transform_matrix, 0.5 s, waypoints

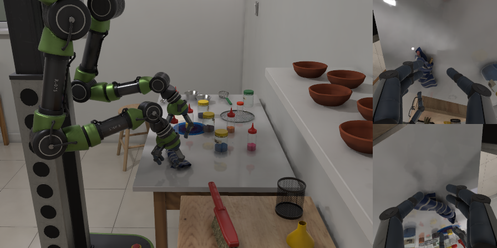R 337 -37 46, -7 34 -94, -95 27 17, 43, tips 0 -31 145, 12 30 146, -12 29 147. L 360 156 74, 4 -28 -96, 95 30 -5, 45, tips 0 32 145, 12 -30 147, -12 -30 147. Base. Camera 507 -1347 728, -7 93 -37, 100 7 -1
right matrix: -0.309 -0.948 -0.073 0.337 -0.902 0.268 0.339 -0.037 -0.302 0.171 -0.938 0.046; gripper: 0.043; thumb: 0.000 -0.031 0.145; index: 0.012 0.030 0.146; middle: -0.012 0.029 0.147
left matrix: -0.298 0.954 0.039 0.360 0.912 0.296 -0.285 0.156 -0.283 -0.050 -0.958 0.074; gripper: 0.045; thumb: 0.000 0.032 0.145; index: 0.012 -0.030 0.147; middle: -0.012 -0.030 0.147
base: 0.000 0.000 0.000

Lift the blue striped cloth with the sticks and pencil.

right matrix: -0.260 -0.958 -0.119 0.335 -0.920 0.208 0.332 -0.030 -0.293 0.196 -0.936 0.045; gripper: 0.038; thumb: 0.000 -0.027 0.144; index: 0.012 0.027 0.145; middle: -0.012 0.026 0.146
left matrix: -0.430 0.902 0.035 0.352 0.877 0.427 -0.219 0.153 -0.212 -0.064 -0.975 0.074; gripper: 0.038; thumb: 0.000 0.027 0.145; index: 0.012 -0.027 0.146; middle: -0.012 -0.027 0.146
